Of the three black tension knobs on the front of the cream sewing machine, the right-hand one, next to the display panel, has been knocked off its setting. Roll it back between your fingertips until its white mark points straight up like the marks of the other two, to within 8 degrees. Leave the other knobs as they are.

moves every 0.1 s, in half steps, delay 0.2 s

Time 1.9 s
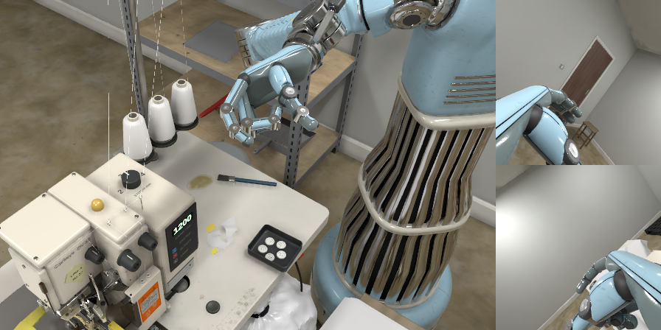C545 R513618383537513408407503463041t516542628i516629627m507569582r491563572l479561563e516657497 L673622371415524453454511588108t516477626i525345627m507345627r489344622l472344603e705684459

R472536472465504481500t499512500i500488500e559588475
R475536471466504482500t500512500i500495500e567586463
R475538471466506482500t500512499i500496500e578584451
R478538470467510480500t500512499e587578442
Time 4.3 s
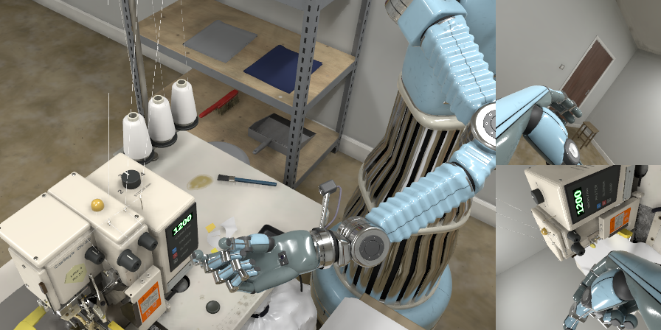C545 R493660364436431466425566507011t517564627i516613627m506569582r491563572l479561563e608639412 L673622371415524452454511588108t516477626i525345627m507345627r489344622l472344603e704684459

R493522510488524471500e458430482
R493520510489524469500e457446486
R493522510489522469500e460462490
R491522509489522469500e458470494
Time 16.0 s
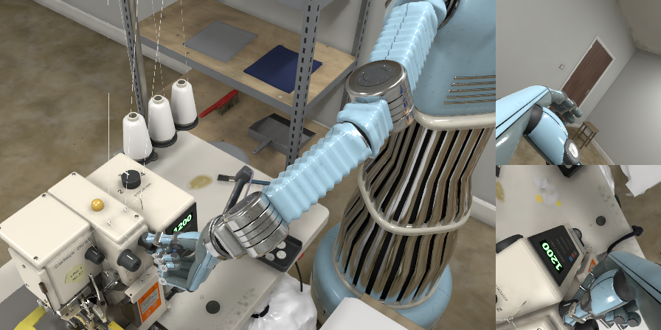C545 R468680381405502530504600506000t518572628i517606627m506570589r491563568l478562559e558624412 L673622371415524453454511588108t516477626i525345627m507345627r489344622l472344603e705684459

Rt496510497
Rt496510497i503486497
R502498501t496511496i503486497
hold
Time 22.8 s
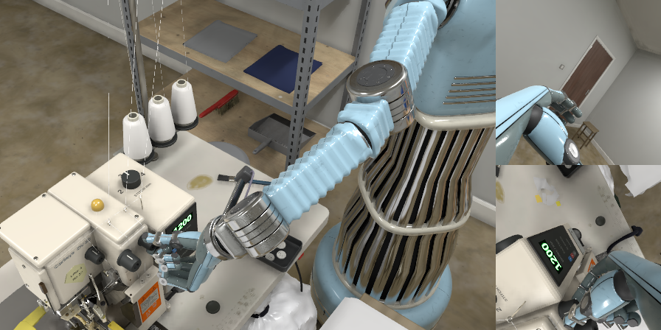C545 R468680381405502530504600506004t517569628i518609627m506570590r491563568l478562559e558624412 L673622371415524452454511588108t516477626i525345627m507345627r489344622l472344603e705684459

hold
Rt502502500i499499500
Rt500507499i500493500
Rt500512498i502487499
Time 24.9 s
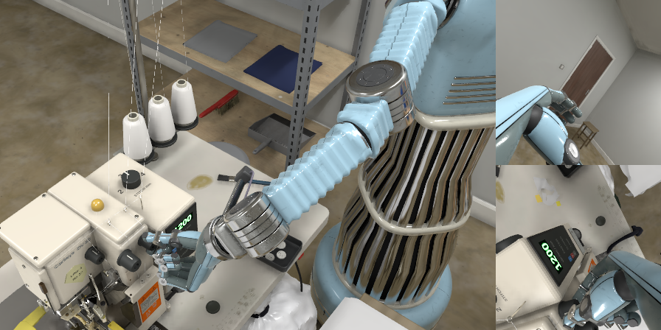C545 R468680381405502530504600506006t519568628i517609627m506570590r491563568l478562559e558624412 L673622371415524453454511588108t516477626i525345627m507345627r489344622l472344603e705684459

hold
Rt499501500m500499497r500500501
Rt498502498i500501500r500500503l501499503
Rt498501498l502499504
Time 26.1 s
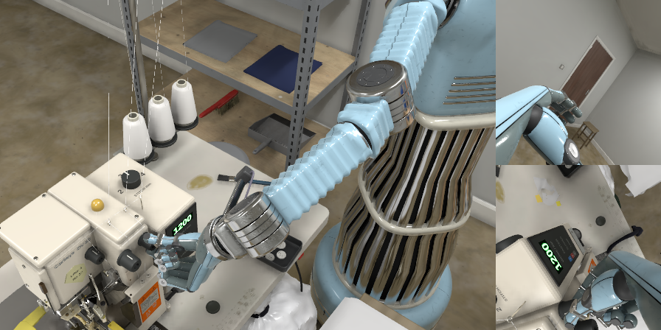C545 R468680381405502530504600506000t518572628i516607627m507569583r491563571l480561563e558624412 L673622371415524453454511588108t516477626i525345627m507345627r489344622l472344603e705684459

Rt499507498i501490498m501499496r500500496l501500496
Rm501499496r500500496
Rm501499496r499500496l500500497
Rr499500496l500500497
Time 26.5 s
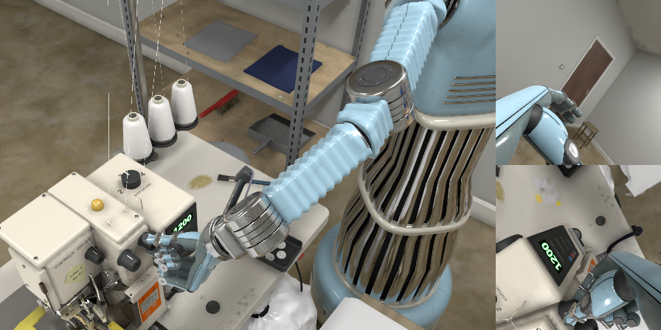C545 R468680381405502530504600506000t518572628i517605627m507568581r491563566l480561558e558624412 L673622371415524453454511588108t516477626i525345627m507345627r489344622l472344603e705684459

hold
Rr500500496l500500497
hold
Rr500501497l500501497
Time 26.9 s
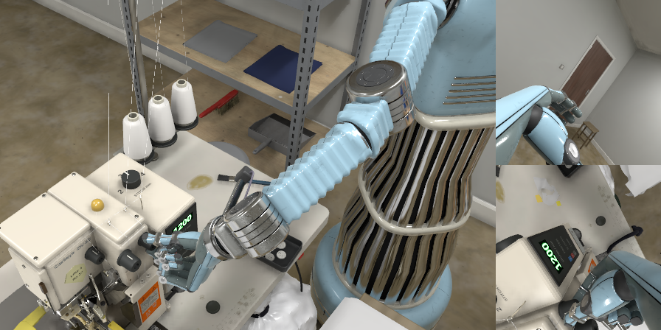C545 R468680381405502530504600506000t518572628i516605627m507568581r490562562l479561554e558624412 L673622371415524453454511588108t516477626i525345627m507345627r489344622l472344603e705684459

hold
hold
Rr499502499
hold
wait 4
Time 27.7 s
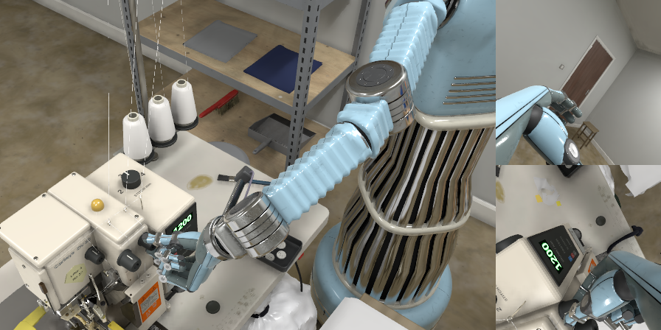C545 R468680381405502530504600506000t518572628i516605627m507568581r490564558l478563551e558624412 L673622371415524453454511588108t516477626i525345627m507345627r489344622l472344603e705684459

hold
hold
R503498499
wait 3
Rt500507498i501492498m500500501r500500501l500500501
Rt500498500i500502500m500501503r500500502l500500502
Rt500495500i500505500m500502504r500500503l501500503
R502500501m500502504r500500503
Rt501497500i499502500m500502504r500500503l501500502
Rm500501503r500500503l501500502
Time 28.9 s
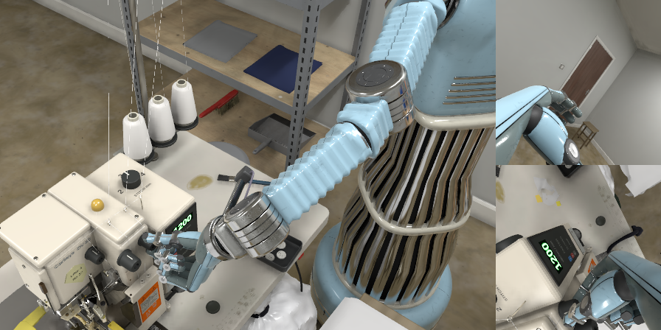C545 R468680381405502530504600506002t518570628i517609627m507569584r490564561l478563554e558624412 L673622371415524453454511588108t516477626i525345627m507345627r489344622l472344603e705684459

Ri499500500m500501503
R500498500t500504500i500496500r500500502l501500502
Rt500510498i502489499m500501502
Rt499514497i502484498m500501502
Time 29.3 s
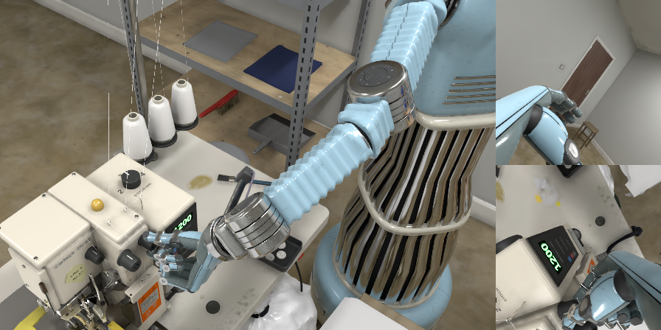C545 R468680381405502530504600506007t519567628i516611627m507570588r490564564l478562556e558624412 L673622371415524452454511588108t516477626i525345627m507345627r489344622l472344603e705684459

Rt496512497i502485497r500500501
hold
Rm500501502l500500501
Rt497509497i503488497
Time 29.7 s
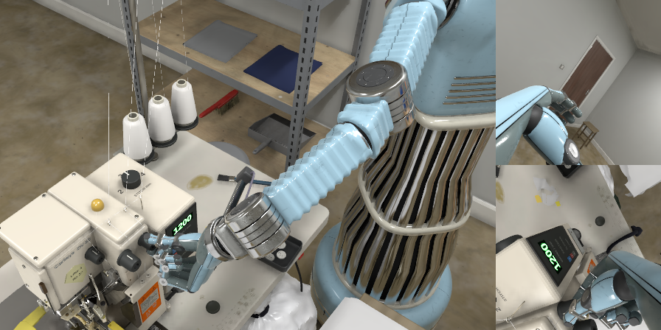C545 R468680381405502530504600506000t518573628i516605627m507570589r491564565l479562557e558624412 L673622371415524453454511588108t516477626i525345627m507345627r489344622l472344603e705684459

Rr500500501
Rt496510497i503487497
hold
Ri502487497m500502502
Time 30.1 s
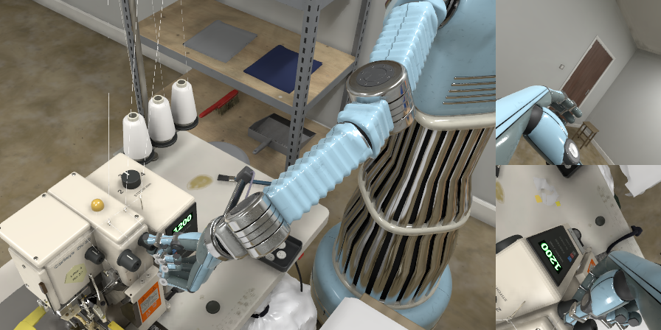C545 R468680381405502530504600506000t518573628i518605627m507570589r491564566l478562558e558624412 L673622371415524453454511588108t516477626i525345627m507345627r489344622l472344603e705684459

hold
Rt497500500i502500501
Rt496497500i502503500
Rt496495500i502505500
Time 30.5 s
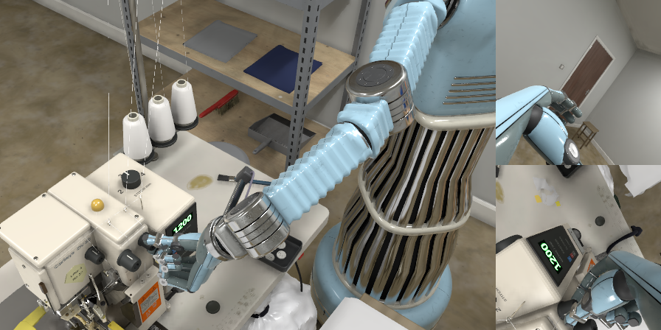C545 R468680381405502530504600506000t517573628i519605627m506571589r491564566l478562558e558624412 L673622371415524453454511588108t516477626i525345627m507345627r489344622l472344603e705684458

R501500503t497496500i500503500
Rt500496500i498502500
Rt502497500i495501500
Rt503498500
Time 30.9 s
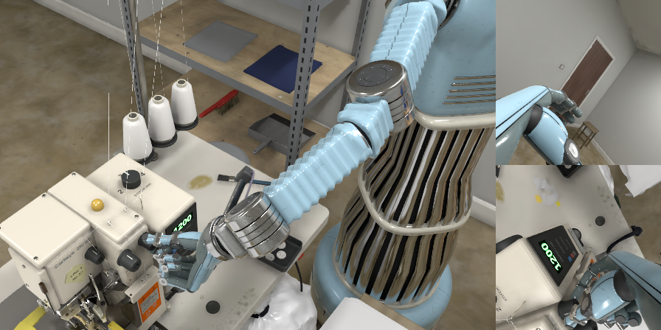C545 R468680381405502530504600506003t516570628i521610627m506570590r491564566l478562558e558624412 L673622371415524453454511588108t516477626i525345627m507345627r489344622l472344603e705684459

Rt502501500i497498500
Rt501507499i500492500
Rt500512497i502486498
Rt499514497i502485498
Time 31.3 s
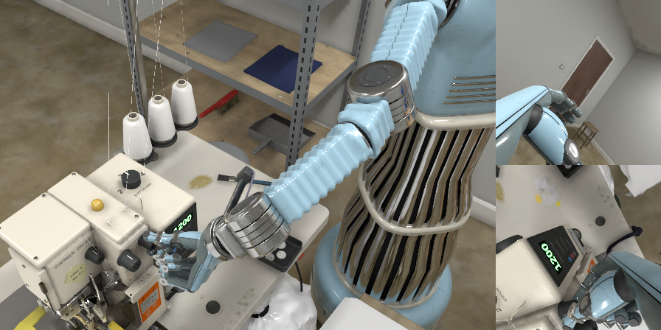C545 R468680381405502530504600506007t520568628i516610627m507572591r491564566l478562558e558624412 L673622371415524453454511588108t516477626i525345627m507345627r489344622l472344603e705684459

Rt496511497
hold
Ri502488497
hold
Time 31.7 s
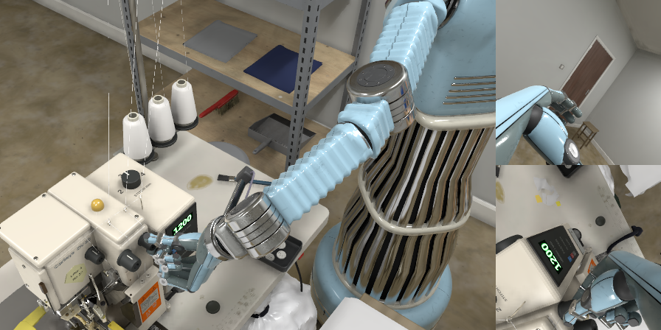C545 R468680381405502530504600506000t518573628i516606627m507572591r491564566l478562558e558624412 L673622371415524453454511588108t516477626i525345627m507345627r489344622l472344603e705684459

hold
Rt497510497i503487497
hold
hold
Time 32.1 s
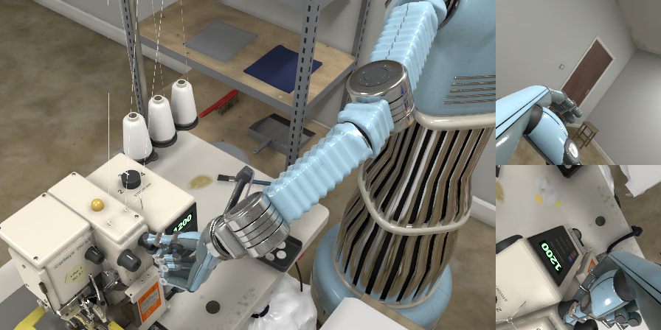C545 R468680381405502530504600506000t518573628i517605627m507571591r491564566l478562558e558624412 L673622371415524453454511588108t516477626i525345627m507345627r489344622l472344603e705684459

Rt497510497
Rt499498500i500502500
Rt498495500i500505501
Rt499496500
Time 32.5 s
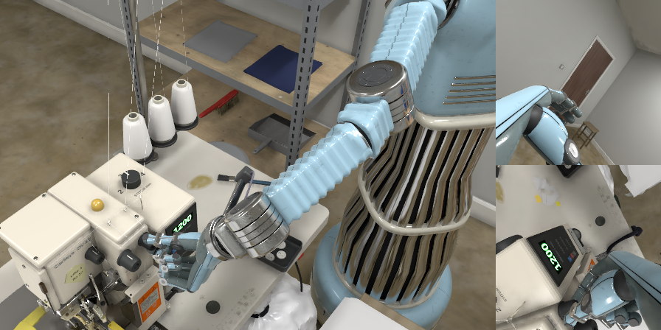C545 R468680381405502530504600506000t517572628i518605627m506571591r491564566l478562558e558624412 L673622371415524453454511588108t516477626i525345627m507345627r489344622l472344603e705684459

Rt500497500i499503500
Rt501498500i497501500
Rt502499500
Rt502501500i498499500
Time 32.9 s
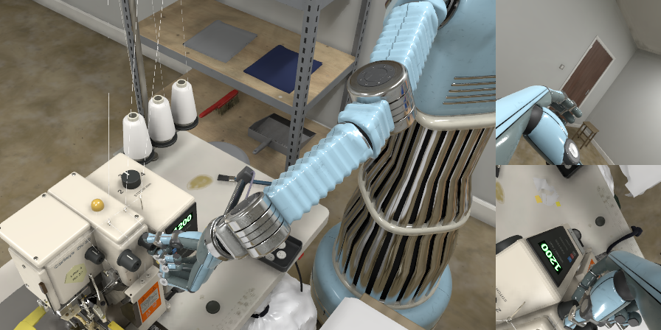C545 R468680381405502530504600506006t518568628i518610627m507572591r491564566l478562558e558624412 L673622371415524453454511588108t516477626i525345627m507345627r489344622l472344603e705684459

Rt501505499i500495499
Rt500511498i502488498
Rt499514497i502484498
Rt496512497i502487498
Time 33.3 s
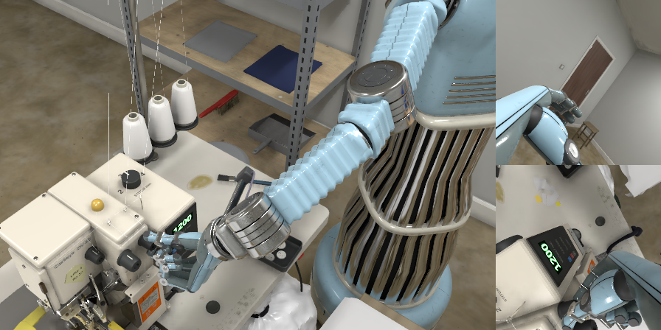C545 R468680381405502530504600506005t520569628i516608627m507572591r491564566l478562558e558624412 L673622371415524452454511588108t516477626i525345627m507345627r489344622l472344603e705684459

hold
hold
hold
hold
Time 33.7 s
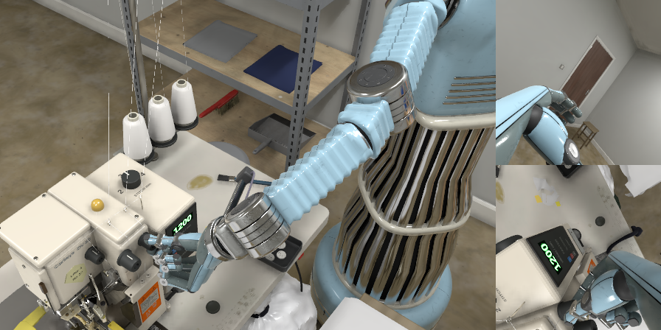C545 R468680381405502530504600506000t518574628i517605627m507572591r491564566l478562558e558624412 L673622371415524453454511588108t516477626i525345627m507345627r489344622l472344603e705684459

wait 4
Rt500509498i501490498
Rt500502499i500496499
Rt500496500i499504500
Rt500495500i499505500
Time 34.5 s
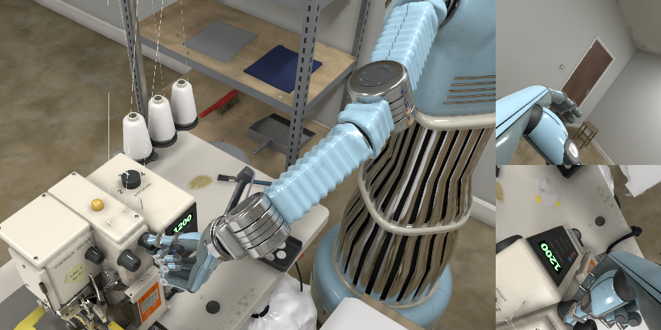C545 R468680381405502530504600506000t518572628i517605627m507572591r491564566l478562558e558624412 L673622371415524453454511588108t516477626i525345627m507345627r489344622l472344603e705684459

hold
hold
Ri500501500
hold
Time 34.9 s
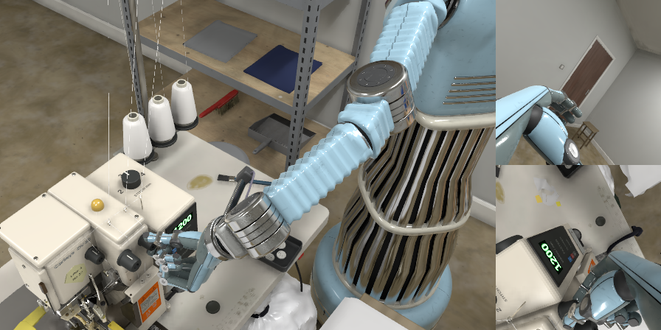C545 R468680381405502530504600506006t519568628i516610627m507572591r491564566l478562558e558624412 L673622371415524453454511588108t516477626i525345627m507345627r489344622l472344603e705684459

Rt499501500m500499498
Rt498502498m500498497r500499504l501500502
Rt498502498m500498497r500499505
Rt499499498i500505500m500498497
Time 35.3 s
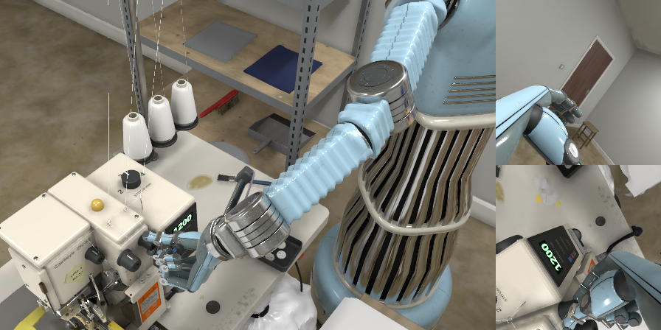C545 R468680381405502530504600506009t518566628i516610627m507572590r491563567l478562559e558624412 L673622371415524453454511588108t516477626i525345627m507345627r489344622l472344603e705684458

R504498500t499490500i500512500m500498497l501500501e511504497
R511498497l501499501e521506495
R527498492m500499497e534502491
R546498486t499497500m500499497l501499501
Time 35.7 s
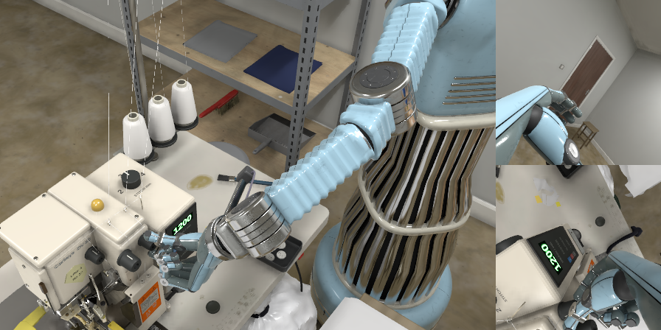C545 R469680381405502530504600506020t517559627i516620627m507571588r491563571l479562561e560624411 L673622371415524453454511588108t516477626i525345627m507345627r489344622l472344603e705684458

R566496483m500499497
R580494482500500500500m500499497l501499501
R582492487
R575490495m501499497l500500501
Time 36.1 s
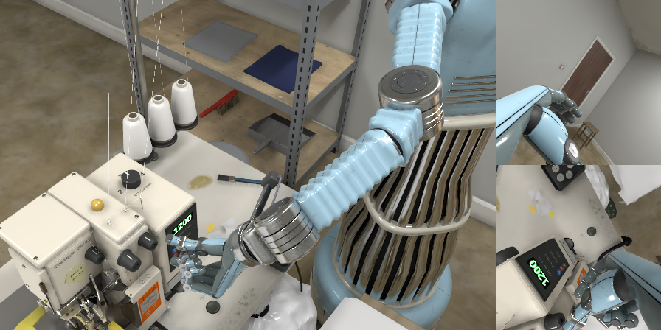C545 R482679377404502529504600506023t517556628i516622627m506570585r491562572l480561562e573622407 L673622371415524452454511588108t516477626i525345627m507345627r489344622l472344603e705684458

R555490502l500500501
R537494504m500499497
R519498503m500499498
hold
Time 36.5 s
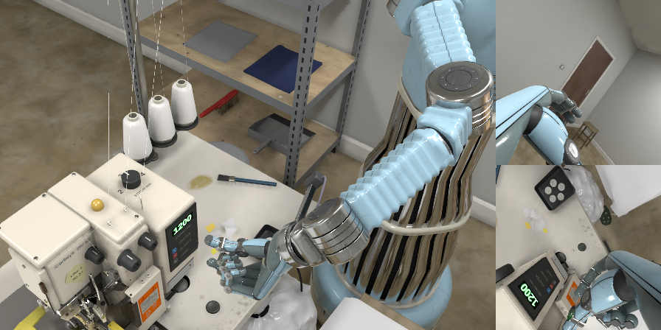C545 R495678377404502529504600506023t517556628i516622627m507570584r491562572l479561562e587619406 L673622371415524452454511588108t516477626i525345627m507345627r489344622l472344603e705684458

hold
hold
hold
hold
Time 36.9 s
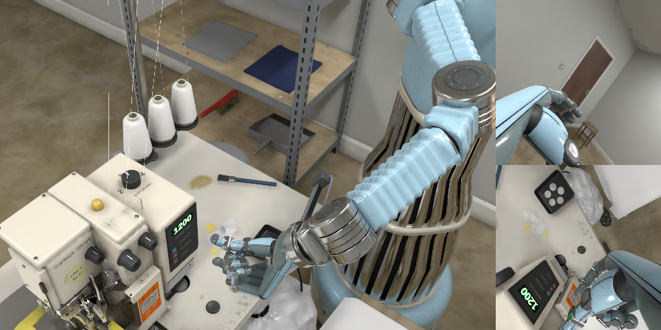C545 R496678377405502530504600506023t517556628i516622627m507570583r491562572l479561562e587619406 L673622371415524453454511588108t516477626i525345627m507345627r489344622l472344603e705684458

hold
hold
hold
R500498500
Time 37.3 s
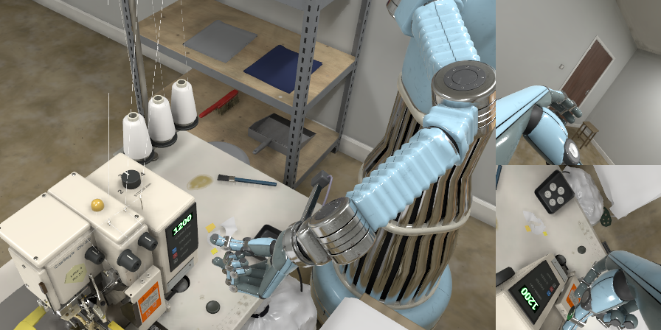C545 R496678377405502530504600506023t517556628i516622627m507570583r491562572l479561562e587619406 L673622371415524453454511588108t516477626i525345627m507345627r489344622l472344603e705684458

hold
hold
hold
hold
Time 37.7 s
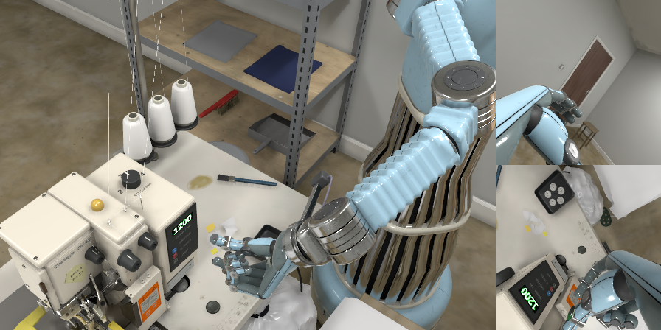C545 R496678377405502530504600506023t517556628i516622627m507570583r491562572l479561562e587619406 L673622371415524453454511588108t516477626i525345627m507345627r489344622l472344603e705684458

done
